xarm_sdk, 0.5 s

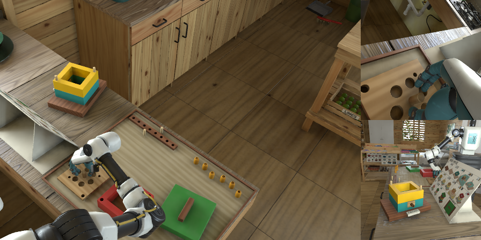R 439 -374 53, 0 0 -100, 71 71 0, 34, tips 15 22 124, 24 71 125, 7 72 125, -10 40 66, -21 39 60. Base. Camera -409 -83 1288, 52 -46 -72, -58 -81 10
arm.set_servo_cartesian([439.1, -373.9, 52.7, 180.0, 0.0, 135.2])
arm.set_gripper_position(305)
arm.move_thumb(14.6, 22.1, 124.4)
arm.move_index(23.7, 71.5, 125.2)
arm.move_middle(6.7, 71.7, 125.4)
arm.move_ring(-10.1, 39.9, 66.3)
arm.move_little(-21.1, 39.0, 59.8)
base.move(0.0, 0.0, 0.0)

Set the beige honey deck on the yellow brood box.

arm.set_servo_cartesian([438.3, -374.2, 42.1, 180.0, 0.1, 135.1])
arm.set_gripper_position(221)
arm.move_thumb(14.6, 28.1, 124.4)
arm.move_index(23.7, 67.5, 125.2)
arm.move_middle(6.8, 66.7, 125.4)
arm.move_ring(-10.1, 39.9, 66.4)
arm.move_little(-21.6, 39.0, 59.9)
base.move(0.2, 0.0, 0.0)
